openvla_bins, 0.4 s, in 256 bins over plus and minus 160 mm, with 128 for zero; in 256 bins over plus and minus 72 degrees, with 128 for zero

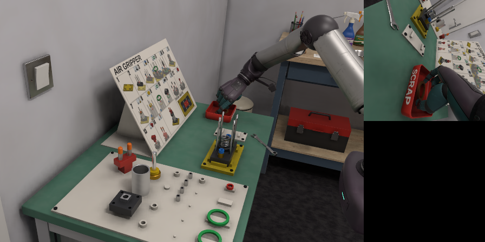R 160 -42 1359, -41 66 63, -60 33 -73, 32, tips 14 14 124, 15 76 125, 6 45 63, -10 43 56, -22 42 51. Base. Camera 588, 6 -89 -46

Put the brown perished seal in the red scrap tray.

128 128 128 128 128 128 121 129 120 128 128 138 128 128 127 133 129 125 131 128 127 132 128 128 128
